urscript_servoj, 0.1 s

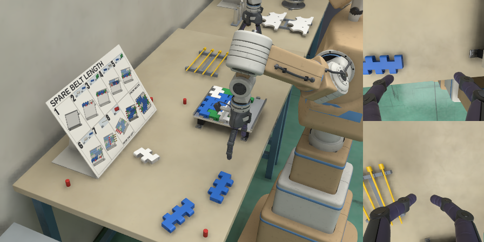R joints 122 30 -129 89 -68 27 -25, 441 -309 1002, 0 0 -100, -98 18 1, 24, tips 0 -21 146, 0 20 146. L joints 138 45 -147 144 -53 4 -96, 248 317 959, -1 -1 -100, 0 -100 1, 108, tips 0 63 146, 0 -62 147. Torso joints 524. Base. Camera -62 1286 1830, 37 -70 -61, -88 -47 0
servoj([2.1243, 0.5275, -2.2535, 1.5569, -1.1836, 0.4659, -0.4307]) # right
rq_move(207) # right
set_thumb([0.000, -0.021, 0.146]) # right
set_index([0.000, 0.020, 0.146]) # right
servoj([2.4131, 0.7880, -2.5689, 2.5192, -0.9307, 0.0748, -1.6684]) # left
rq_move(37) # left
set_thumb([0.000, 0.063, 0.146]) # left
set_index([0.000, -0.062, 0.147]) # left
set_torso([0.524])
set_base([0.000, 0.000, 0.0000])

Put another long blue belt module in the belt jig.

servoj([2.1228, 0.5280, -2.2536, 1.5586, -1.1825, 0.4635, -0.4295]) # right
rq_move(206) # right
servoj([2.4220, 1.0693, -2.5885, 2.4783, -1.1287, 0.0403, -1.9254]) # left
rq_move(36) # left
set_base([0.000, 0.000, -0.0002])
